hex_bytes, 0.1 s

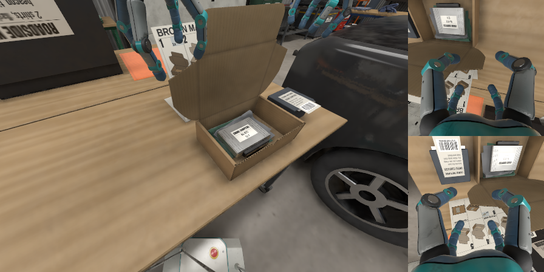R 267 69 446, -27 96 -2, -93 -25 25, 80, tips 0 -51 123, 45 0 123, 0 43 123, -44 0 123. L -55 72 248, 12 97 23, -18 25 -95, 84, tips 0 52 123, 45 0 123, 0 -46 123, -44 0 123. Base. Head 0 48. Camera 1148, 0 74 67, 100 0 0

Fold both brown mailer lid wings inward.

7D582D8067E180A7E480880081F8007D18008008007D480082D8008007D87D980681E80D82F7A48007DA8007D680080080082E80082D800800800800800800800
